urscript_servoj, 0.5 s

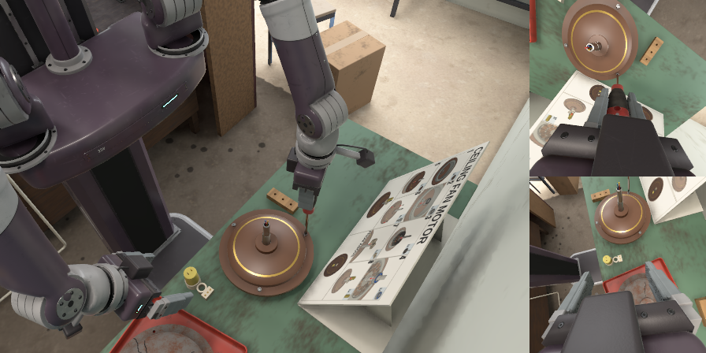R joints 21 19 47 96 54 43 -156, 373 -179 205, 4 57 -82, 100 -7 0, 94. L joints -9 30 32 87 0 32 -151, 463 124 201, 0 0 -100, -34 94 0, 33. Torso joints 853. Base. Camera 679 -282 865, -38 47 -80, 78 63 0
servoj([0.3699, 0.3385, 0.8239, 1.6807, 0.9365, 0.7507, -2.7150]) # right
rq_move(0) # right
servoj([-0.1584, 0.5267, 0.5539, 1.5112, 0.0028, 0.5522, -2.6381]) # left
rq_move(165) # left
set_torso([0.853])
set_base([0.000, 0.000, 0.0000])

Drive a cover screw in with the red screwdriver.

servoj([0.3707, 0.3361, 0.8250, 1.6829, 0.9373, 0.7502, -2.7170]) # right
servoj([-0.1572, 0.5145, 0.5523, 1.5189, 0.0029, 0.5558, -2.7995]) # left
rq_move(192) # left
set_base([0.000, 0.000, 0.0002])
